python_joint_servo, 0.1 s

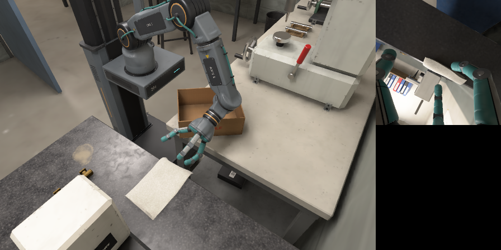R joints 8 56 97 -101 82 37, 541 -300 103, -15 -90 -41, 99 -16 -1, 96, tips 0 -92 140, 33 19 147, -33 19 147. Torso joints 496. Camera 866 -655 771, -43 53 -73, 80 60 -3
arm.servo_j([0.143, 0.978, 1.687, -1.757, 1.429, 0.638])
arm.gripper.move(0.096)
arm.move_thumb(0.000, -0.092, 0.140)
arm.move_index(0.033, 0.019, 0.147)
arm.move_middle(-0.033, 0.019, 0.147)
torso.move(0.496)

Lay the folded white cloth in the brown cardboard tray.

arm.gripper.move(0.100)
arm.move_thumb(0.000, -0.099, 0.137)
arm.move_index(0.032, 0.019, 0.147)
arm.move_middle(-0.033, 0.018, 0.147)
